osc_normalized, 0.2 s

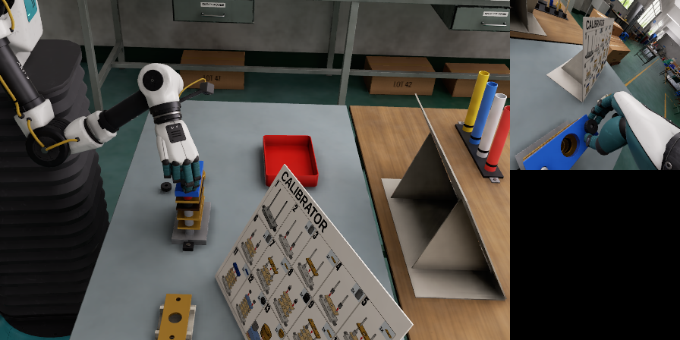R 446 -393 966, 0 0 -100, 36 -93 0, 25, tips 15 24 124, 24 64 126, 6 63 126, -10 40 66, -21 39 59. Base. Camera 498 -1347 1683, 8 81 -58, 100 -8 3

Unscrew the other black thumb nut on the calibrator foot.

[-0.002, 0.001, 0.001, 0.000, 0.002, 0.230, 0.57, 0.000, 0.022, -0.003, 0.001, -0.017, -0.002, 0.000, -0.010, -0.002, 0.000, 0.000, 0.000, 0.000, 0.000, 0.000, 0.000, 0.000, 0.000]
